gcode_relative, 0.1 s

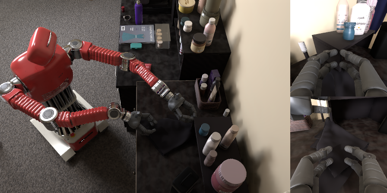R 833 195 61, 73 49 -48, 55 -83 -1, 31, tips 18 -23 147, 18 23 147, -18 23 146, -18 -23 147. L 972 346 142, 98 0 -21, 0 -100 -1, 5, tips 19 10 147, 18 -11 147, -18 -10 146, -18 10 146. Camera 1248 -284 1300, -39 40 -83, 72 70 0

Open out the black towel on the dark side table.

T1 G91 G1 X4.6 Y5.0 Z-1.1 A0.2 B-0.8 C-0.2 S37.9
T1 M100 (thumb) 0.0 -4.5 0.0
T1 M100 (index) 0.0 4.3 0.0
T1 M100 (middle) 0.0 4.4 0.0
T1 M100 (ring) 0.0 -4.3 0.0
T2 G91 G1 X0.0 Y0.0 Z0.0 A0.0 B0.0 C0.0 S5.1
